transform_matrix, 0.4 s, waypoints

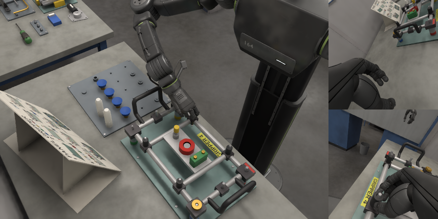R 324 -105 116, -31 12 -94, 25 97 4, 10, tips 12 28 104, 20 53 106, 5 48 105, -9 36 47, -18 35 43. L 435 507 234, 0 0 -100, -64 77 0, 32, tips 12 -17 104, 20 -61 106, 5 -62 105, -8 -34 55, -18 -33 50. Base. Camera 891 315 943, -47 -46 -76, -71 70 1
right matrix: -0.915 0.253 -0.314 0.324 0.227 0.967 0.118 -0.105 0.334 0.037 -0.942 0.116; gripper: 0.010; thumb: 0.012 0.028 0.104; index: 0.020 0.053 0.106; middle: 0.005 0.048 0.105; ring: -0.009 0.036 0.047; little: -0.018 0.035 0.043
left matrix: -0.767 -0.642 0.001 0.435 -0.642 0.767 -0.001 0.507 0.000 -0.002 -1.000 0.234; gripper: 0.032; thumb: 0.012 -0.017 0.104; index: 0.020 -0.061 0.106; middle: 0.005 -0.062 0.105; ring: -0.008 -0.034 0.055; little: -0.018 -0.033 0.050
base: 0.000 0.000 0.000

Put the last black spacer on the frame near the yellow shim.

right matrix: -0.915 0.255 -0.312 0.325 0.229 0.966 0.118 -0.106 0.332 0.036 -0.943 0.111; gripper: 0.000; thumb: 0.014 0.035 0.102; index: 0.018 0.046 0.104; middle: 0.005 0.047 0.105
left matrix: -0.767 -0.642 0.001 0.435 -0.642 0.767 0.000 0.508 -0.001 -0.001 -1.000 0.234
